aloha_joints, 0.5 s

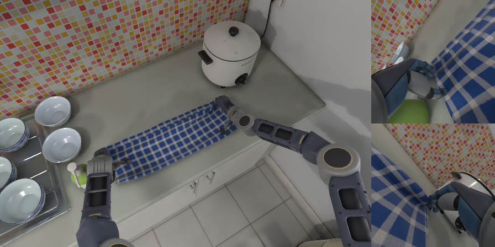R joints 45 97 60 63 -15 -18 -59, 942 -297 875, 52 0 -86, 86 0 52, 0, tips 11 41 104, 19 43 106, 3 42 106, -10 39 103. L joints 23 84 37 50 118 -22 -155, 932 213 864, -1 -3 -100, -100 -2 1, 44, tips 13 -10 104, 18 -67 105, 3 -67 105, -11 -67 102. Torso joints 658. Camera 503 102 1759, 42 -23 -88, -49 -87 0
[0.398, 1.468, 0.650, 0.872, 2.067, -0.378, -2.700, 0.55, 0.013, -0.010, 0.104, 0.018, -0.067, 0.105, 0.003, -0.067, 0.105, -0.011, -0.067, 0.102, 0.782, 1.686, 1.043, 1.107, -0.260, -0.317, -1.034, 0.00, 0.011, 0.041, 0.104, 0.019, 0.043, 0.106, 0.003, 0.042, 0.106, -0.010, 0.039, 0.103, 0.658]

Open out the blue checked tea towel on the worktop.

[0.376, 1.491, 0.656, 0.812, 2.072, -0.408, -2.704, 0.54, 0.013, -0.011, 0.105, 0.018, -0.068, 0.106, 0.004, -0.067, 0.105, -0.011, -0.067, 0.102, 0.782, 1.687, 1.044, 1.107, -0.261, -0.317, -1.034, 0.00, 0.020, 0.081, 0.076, 0.014, 0.015, 0.089, 0.005, 0.028, 0.098, -0.010, 0.039, 0.103, 0.658]
